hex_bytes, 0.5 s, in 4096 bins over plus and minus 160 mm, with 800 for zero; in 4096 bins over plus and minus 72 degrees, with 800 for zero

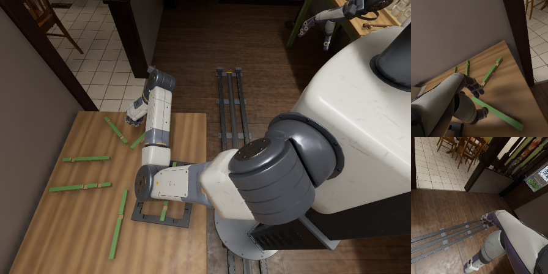R 456 454 741, 0 100 0, -64 0 77, 96, tips 15 -12 123, 21 106 124, 4 106 125, -13 107 122, -28 104 102. L -242 641 457, -4 100 1, 95 3 31, 30, tips 15 -25 124, 23 -70 126, 6 -69 126, -10 -40 66, -21 -39 59. Base. Camera 733, 3 86 51, 100 -3 0

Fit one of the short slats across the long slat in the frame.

8008008008008008000008008008008008008008008008008008008008008008009183C191A7D97D65FAB11800800800800800800800800800800800800800800800800800800
